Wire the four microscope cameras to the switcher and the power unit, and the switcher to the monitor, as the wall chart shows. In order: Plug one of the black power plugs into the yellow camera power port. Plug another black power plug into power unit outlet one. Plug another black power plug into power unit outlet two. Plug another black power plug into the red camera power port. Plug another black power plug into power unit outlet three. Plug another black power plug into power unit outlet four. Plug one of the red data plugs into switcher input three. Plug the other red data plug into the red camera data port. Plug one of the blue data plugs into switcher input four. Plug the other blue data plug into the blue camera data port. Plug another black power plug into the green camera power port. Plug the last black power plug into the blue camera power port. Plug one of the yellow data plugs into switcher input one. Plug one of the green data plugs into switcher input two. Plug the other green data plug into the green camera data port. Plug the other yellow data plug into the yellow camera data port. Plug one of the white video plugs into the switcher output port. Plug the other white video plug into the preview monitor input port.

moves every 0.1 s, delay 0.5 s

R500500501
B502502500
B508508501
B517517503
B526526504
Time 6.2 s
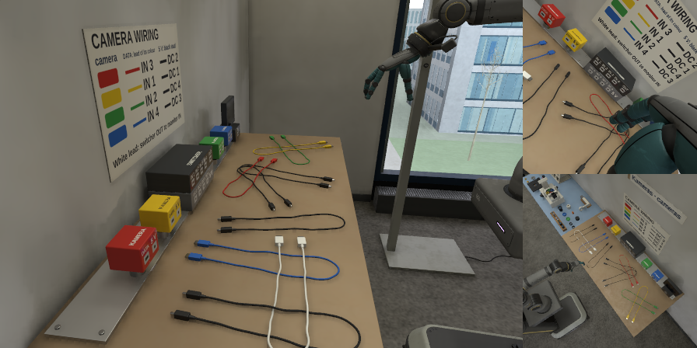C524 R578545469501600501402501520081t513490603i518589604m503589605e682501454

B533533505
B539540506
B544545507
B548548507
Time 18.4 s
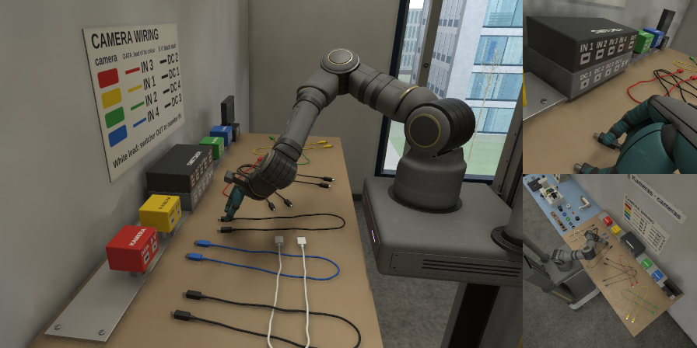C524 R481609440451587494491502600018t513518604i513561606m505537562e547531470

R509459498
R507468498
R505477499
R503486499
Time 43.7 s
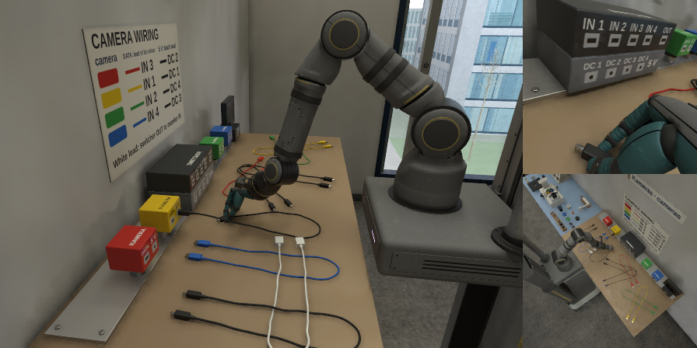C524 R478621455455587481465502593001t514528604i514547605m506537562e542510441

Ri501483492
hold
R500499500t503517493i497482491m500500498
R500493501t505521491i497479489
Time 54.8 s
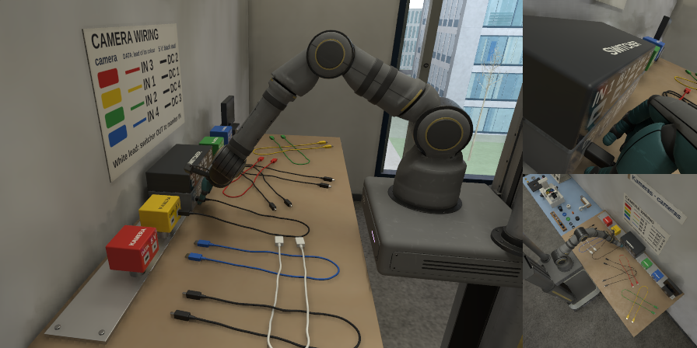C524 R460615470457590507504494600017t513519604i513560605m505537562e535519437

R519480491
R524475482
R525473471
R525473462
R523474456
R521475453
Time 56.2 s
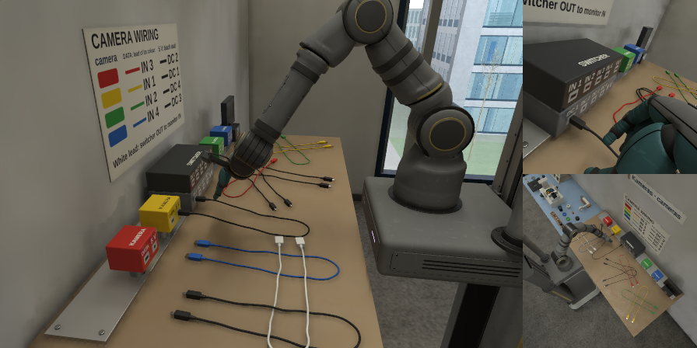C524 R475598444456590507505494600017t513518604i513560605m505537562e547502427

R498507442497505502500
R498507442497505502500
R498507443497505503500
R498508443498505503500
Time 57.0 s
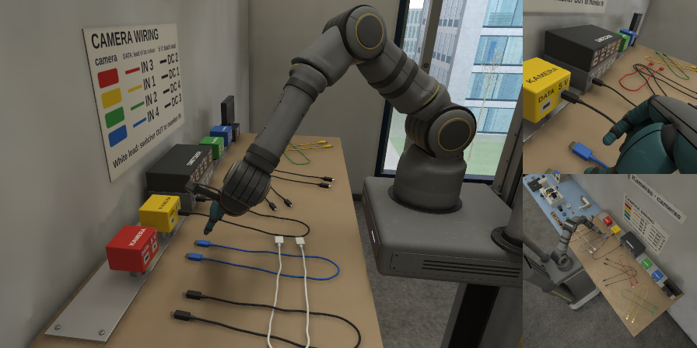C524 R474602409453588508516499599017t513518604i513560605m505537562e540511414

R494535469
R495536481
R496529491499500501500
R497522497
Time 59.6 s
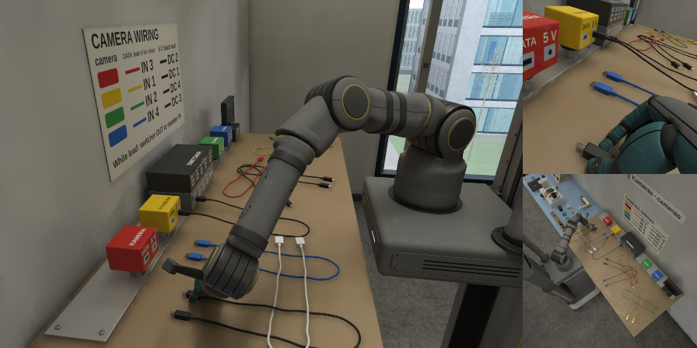C524 R471621384452587509521501598003t514528605i513550606m505537562e532535397

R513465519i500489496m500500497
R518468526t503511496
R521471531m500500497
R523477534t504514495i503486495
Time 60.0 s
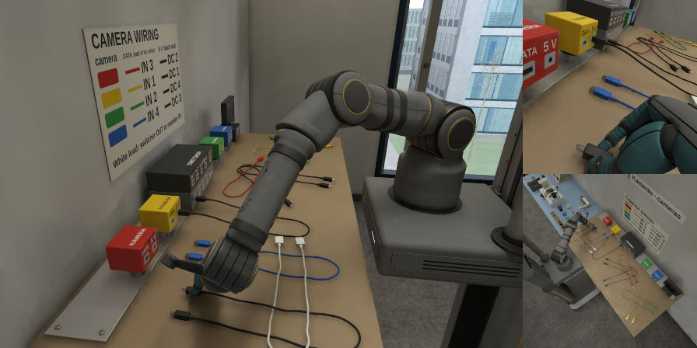C524 R471616384452587509521501598001t513529604i515548605m505537561e533531399

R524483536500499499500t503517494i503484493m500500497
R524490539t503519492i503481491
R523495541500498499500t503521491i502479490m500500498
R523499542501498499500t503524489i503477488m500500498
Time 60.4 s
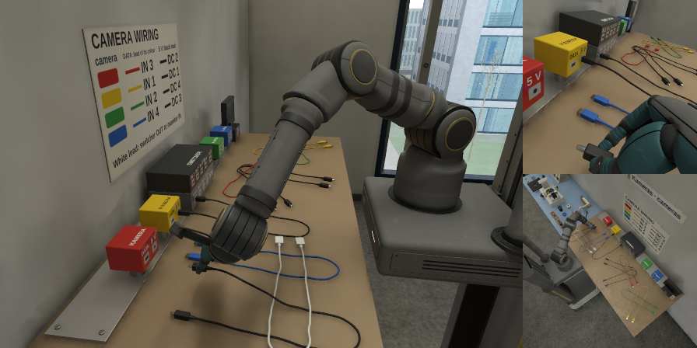C524 R474607389451587509520502598001t513529604i513549605m505537558e535522403

R524500542501498500500t504525488m500501498
R524501542501497500500i504476487
R524500543
R524500543500497499500
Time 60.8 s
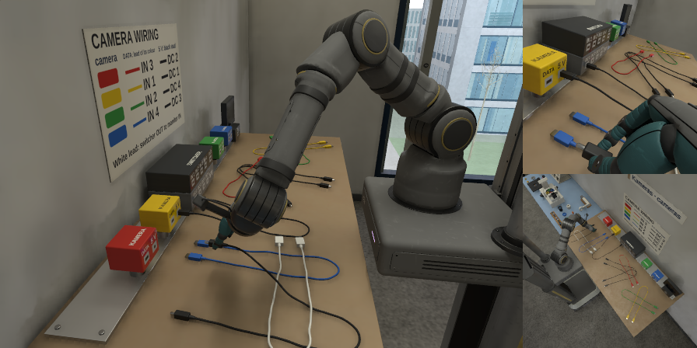C524 R482601401452587508519502598000t514530604i514548605m505537555e541509411

R524500543
R524501543500497499500t502521491i504479490
R524501543t500514495i502486495
R524501542500497500500t500510496i502490496
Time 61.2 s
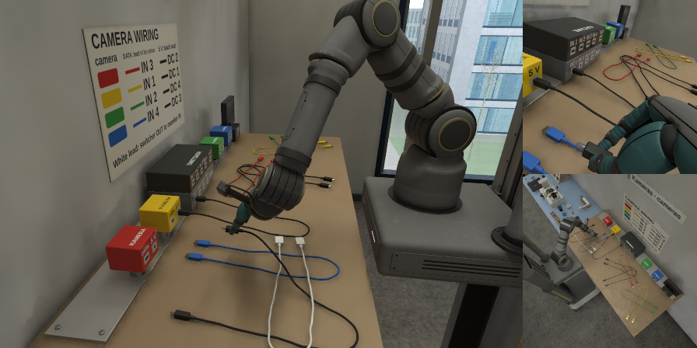C524 R489602414451587507516501599000t514530604i514548605m505538553e547503416

R524501542i502489496
R523502542500498500500
R521503542500498499500t500511497
R515508543
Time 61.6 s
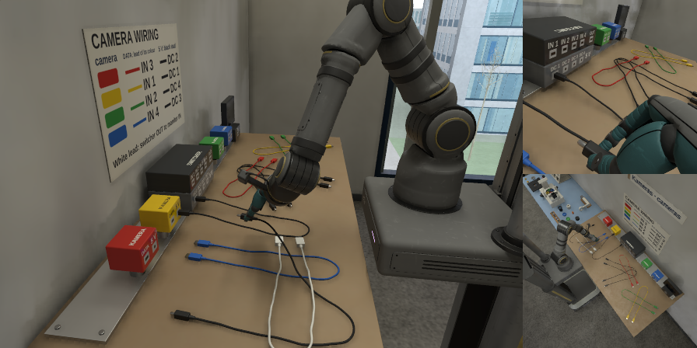C524 R496602427451587506513501599001t516530604i513548605m505538553e553497421

R510514543
R505518543
R502521543
R500521542t499512495i502488495
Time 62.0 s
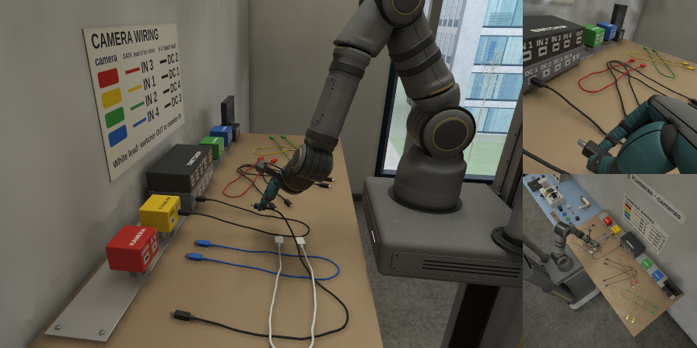C524 R503602438451587504511501599002t515529604i513549605m505538553e557495423

R497520541t500515494i503485494
R487515536t500518493i503483492
R477510530t500520492i503480491
R467506525500501501500t500518493i502482492
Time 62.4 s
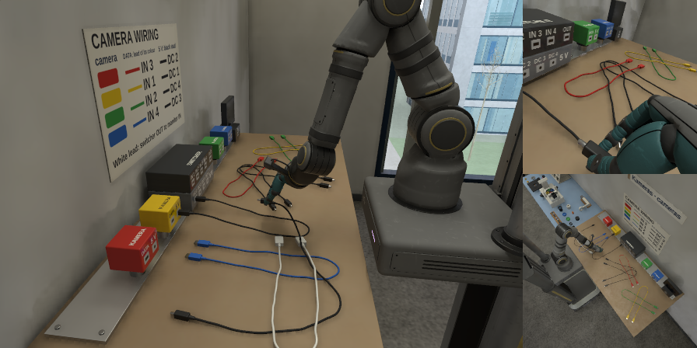C524 R506607452452588504510501599002t515529604i513549605m505538553e556495428

R461503521t500515495i502486494
R458502520500502500500t500512496i501488495
R456502520t501515495i502485494
R456502519t500513495i502487495
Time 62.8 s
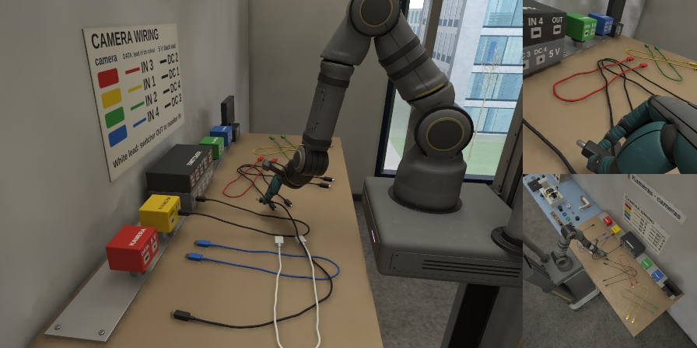C524 R504612463452588504510501599001t515529604i514548605m505538553e552499432

R456502520500501501500t501515494i502486494
R456502519500501501500t501518493i502483492
R457501518t501520492i503481491
R460502516500501500500t502522490i505478489
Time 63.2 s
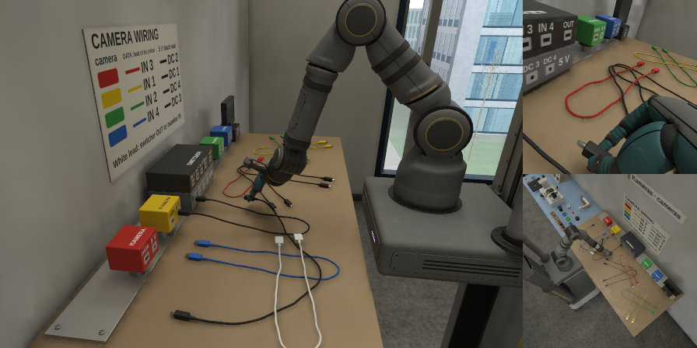C524 R491614470452588505512501599002t515529604i514548605m505538553e546504435

R465502513t502525489i505477488
R472503509
R479502506
R487502503
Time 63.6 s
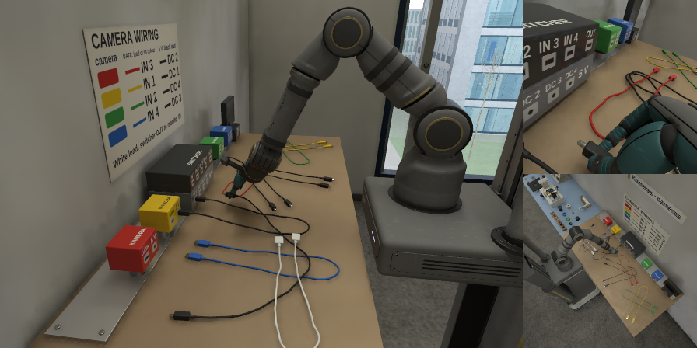C524 R478614476452588505513501599001t515529604i513548605m505538553e541510437

Rt501522490i504479490
R498500501500500501500t500514495i502486495
Rt500510496i502490496
Ri502489496
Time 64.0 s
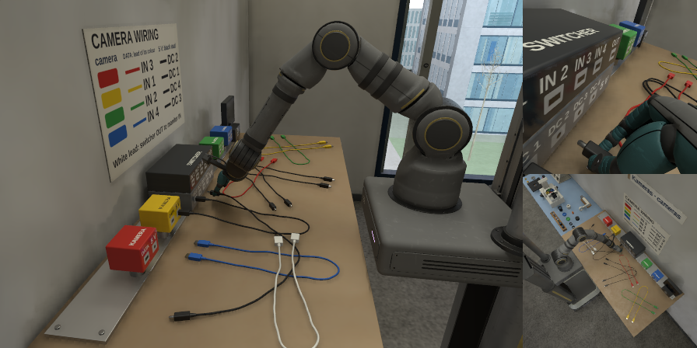C524 R468615479452588506514501599001t515530604i513548605m505538553e537515439

hold
hold
hold
hold
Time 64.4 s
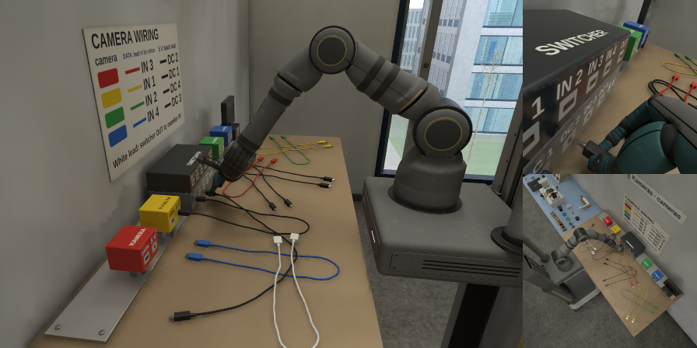C524 R466616479452587506514501599001t515530604i513549605m505538553e537516439

R500500500
hold
hold
hold
hold
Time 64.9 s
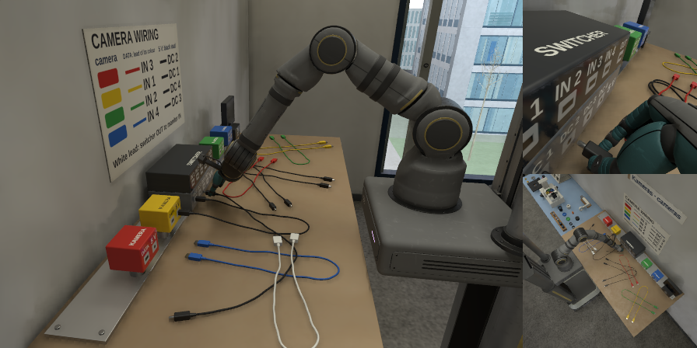C524 R466616479451587506514501599002t515529604i513549605m505538553e537516439

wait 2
R498498500504497496500
R497497499508495492500
R496497499509494491500
R496498499508495492500
R496499500505497495500
R497499500
R496499501
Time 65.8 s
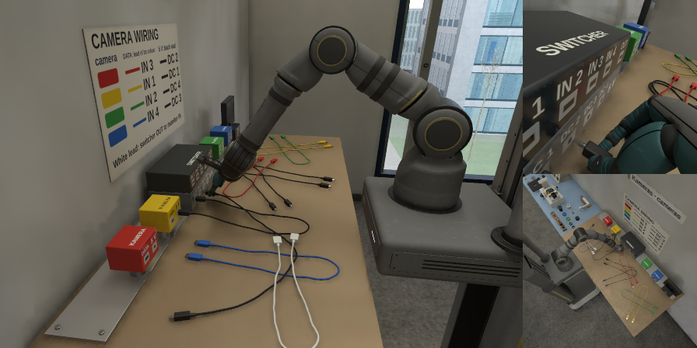C524 R466615479454588507512498599002t515529604i513549605m505538553e536516439

R496499501
R496499501
R496499501
R495499500500501500500
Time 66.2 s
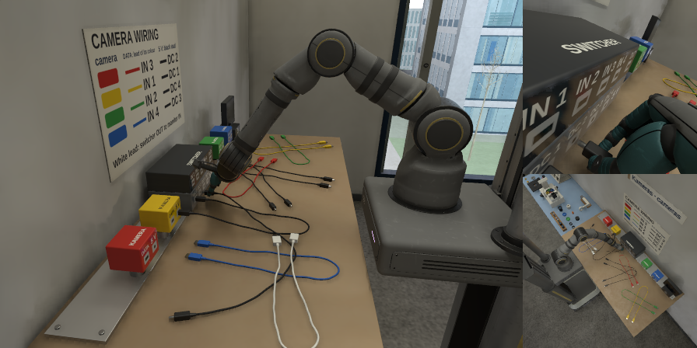C524 R465615479460591511507491599002t515529604i513549605m505538553e535517438

R495500500500503500500
R494500499500504500500t501512496i502487495
R494501498500504500500t502515495i503485494
R493501498500504500500t502517494i503482493
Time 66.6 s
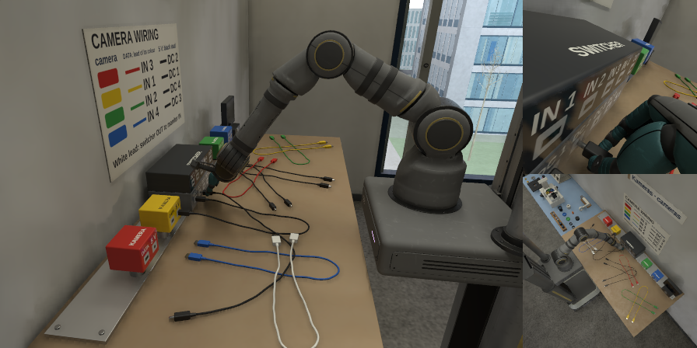C524 R464615479460591512507490599002t514529604i513549605m505538553e535518438

R492501498500504500500t503520493i504480491
R491501498t503521491i502477488
R491501498t505522490i502474486
R492501499t507523490
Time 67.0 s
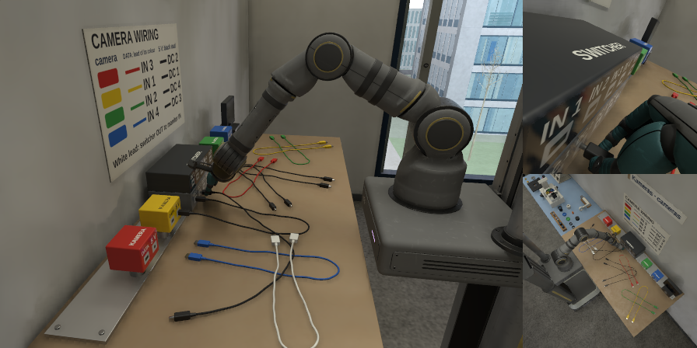C524 R463615479461591513510490599002t513529604i513549605m505538553e534520438

R492500500i505475487
hold
hold
hold
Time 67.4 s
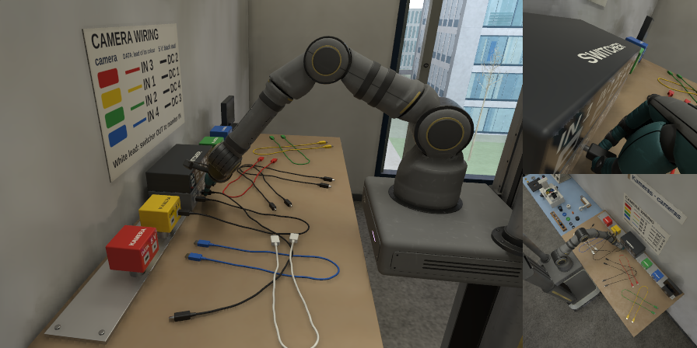C524 R462615479461591515514490598000t511531604i513549605m505538553e533521438

hold
R495501499
R494501499t508523489
hold
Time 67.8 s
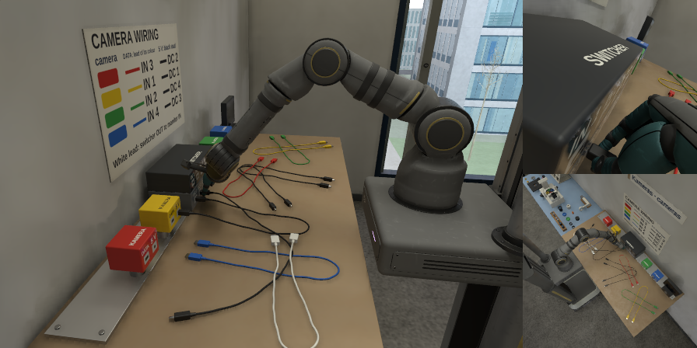C524 R461615479462591515514490598000t511531604i513549605m505538553e533522438

R493501499
hold
hold
hold
R496501499499498501500t509523489
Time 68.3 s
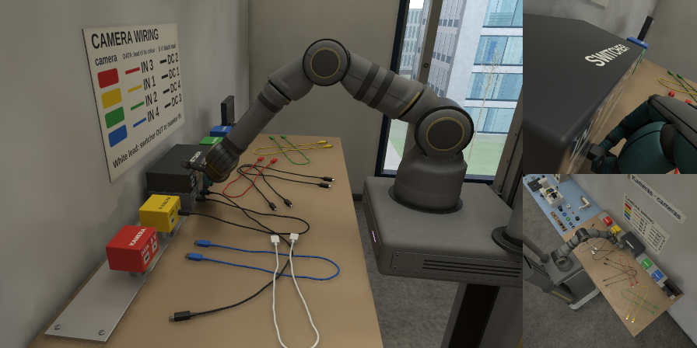C524 R461615479462591515514490598000t511531604i513549605m505538553e533522438

R498500500499496501500
R499500500499495501500
R500500500500495500500
R502499501500495500500
R503499501500495500500
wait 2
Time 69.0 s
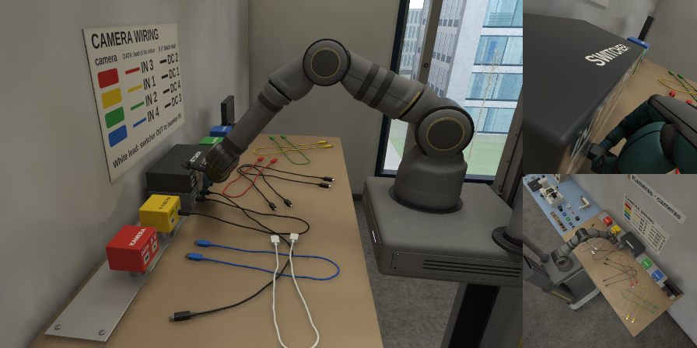C524 R461615479461591515513490599000t512531603i513549605m505538553e533522438

hold
hold
Rt504518493i503481492
Rt502506498i501493498
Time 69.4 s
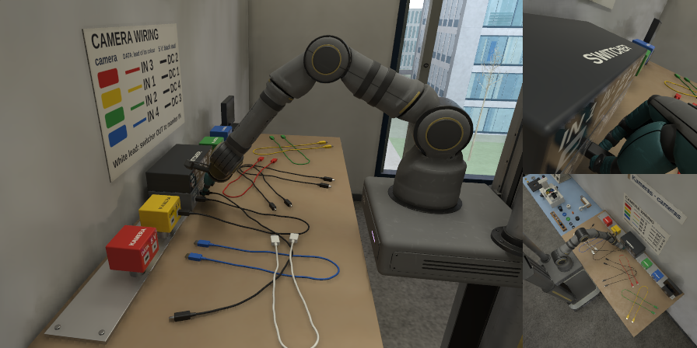C524 R461615479460591512508490599000t514530604i514549605m505538553e534520438

Rt500499500i500501500
Rt500499500i499501500
Rt500499500i499502500
Rt500499500i499502500
Rt500495500i500506500m500500501
Rt499494500i500505500m500501503
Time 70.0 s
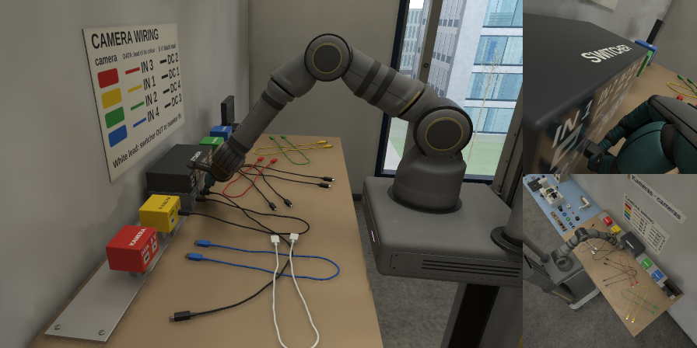C524 R462615479460591512507490599002t515529604i514549606m505538553e534520438

Ri500504500m500500504
Rm500499506
Rt499499500m500499504
Rt499500500m500500503
Rm500500502
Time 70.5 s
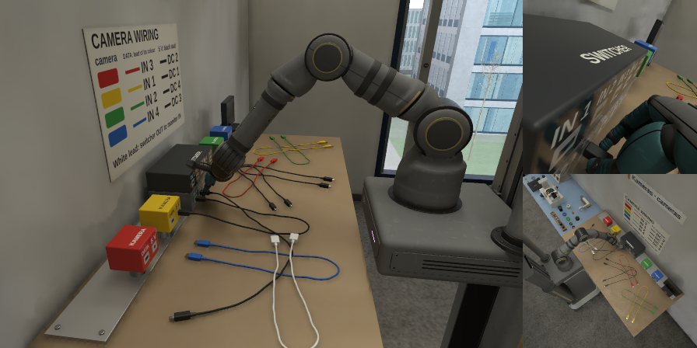C524 R462615479460591512507490599008t514525604i513554606m505538553e534519438

Rm500500502
hold
Rm500500501
Rm500500501
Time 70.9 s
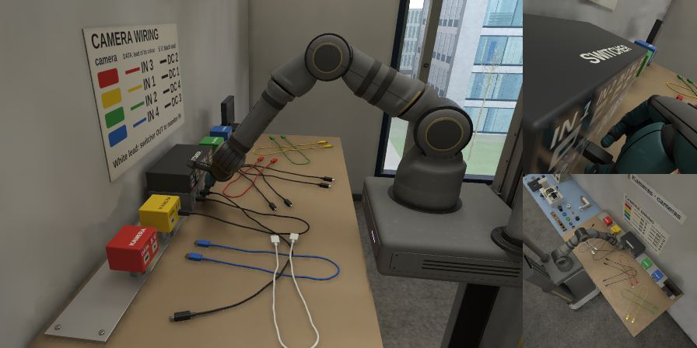C524 R462615479460591512507490599013t513521604i513557606m505537559e534519438

R501499500t500498500i500503500
R505494500t500497500
R511489498m500499501
R518481491
R522476483i499501500
R523474471
R522474462
R520476456
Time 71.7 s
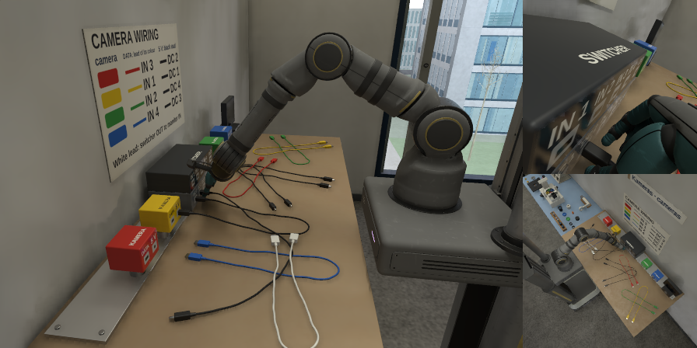C524 R463613479460591512507490599016t513519604i513559606m505537562e535518438

R519477454
R518478453
R516480452
R512487450499498500500
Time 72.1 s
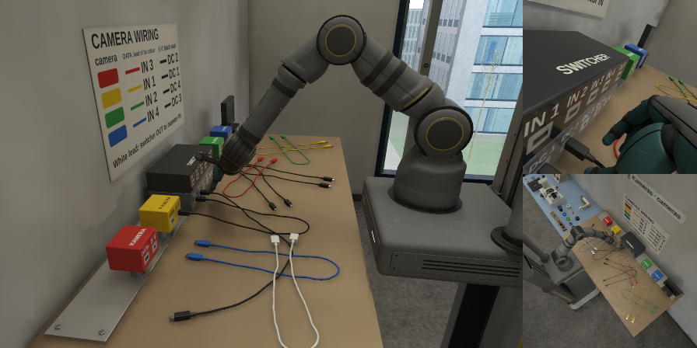C524 R469607474460591512507490599017t513519604i513560606m505536562e539512436

R506494448498496501500
R502500447497494501500
R499503447497494502500
R499505446497494502500
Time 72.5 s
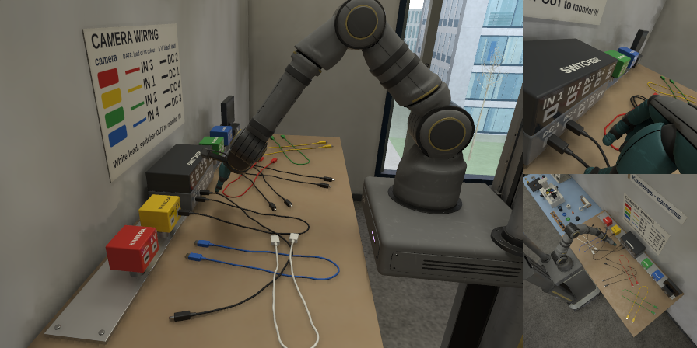C524 R475599458460591512507490599017t513519604i512560606m505536562e546503429

R499506445497494502500
R499506445497493502500
R499505445497493502500
R498505446497493502500
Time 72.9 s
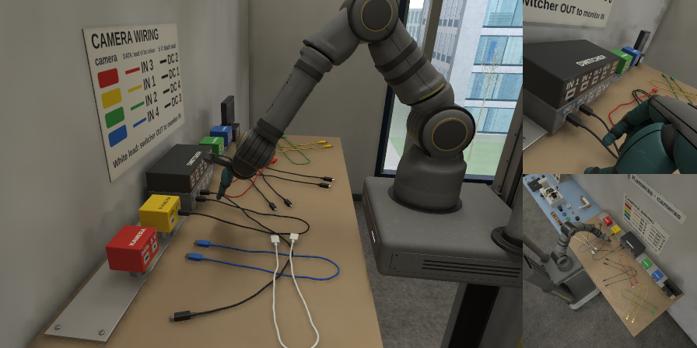C524 R476598442458590508502492600017t513519604i512560606m505536562e548501424

R498505446497493502500
R498506446497493502500
R498505447497493502500
R498505446497493502500
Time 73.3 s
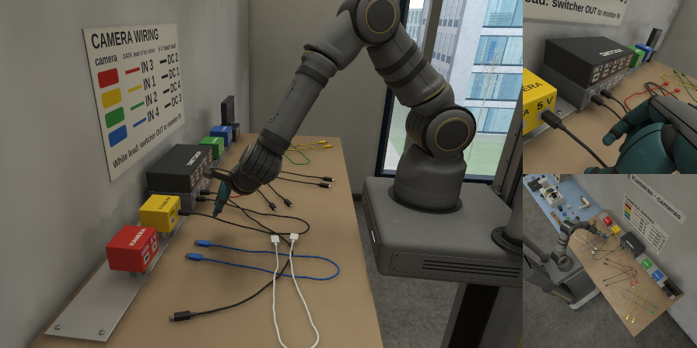C524 R476600425456590502495495600017t513519604i512560606m505536562e546502419

R498505446497493502500
R497507446497494502500
R494509447497495502500
R491514450498496501500
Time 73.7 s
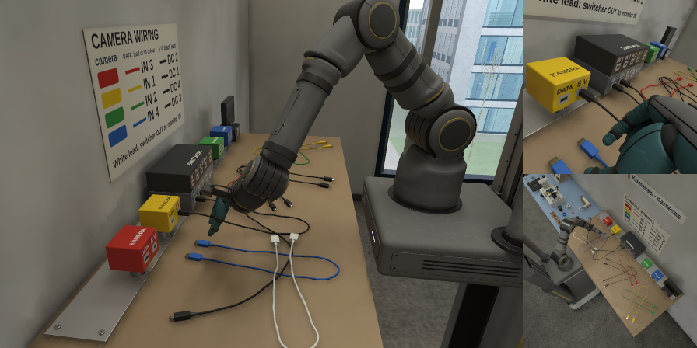C524 R475601410454589497489497599017t513519604i512560606m505536562e545504416

R488519452
R486524455
R485527458
R487530469
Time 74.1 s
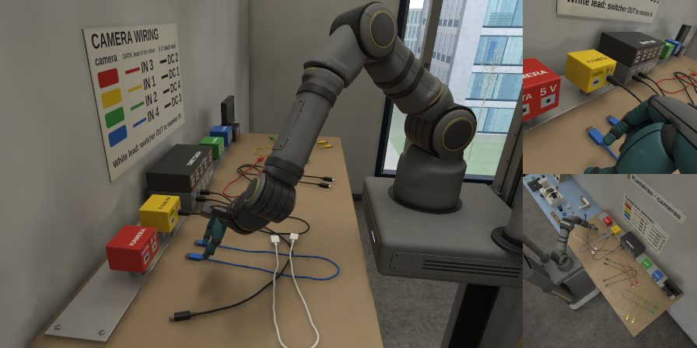C524 R474604391452588491482500598017t513519604i512560606m505536562e542509408

R491532481
R494527492
R497520497
R498512499
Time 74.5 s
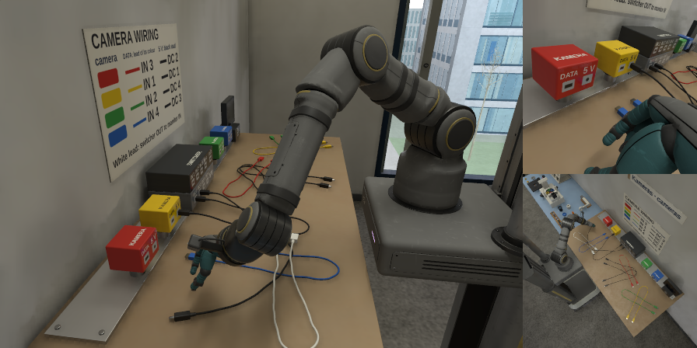C524 R470609378453587490480501598017t513519604i512560606m505536562e539517403

R499508500
hold
hold
hold
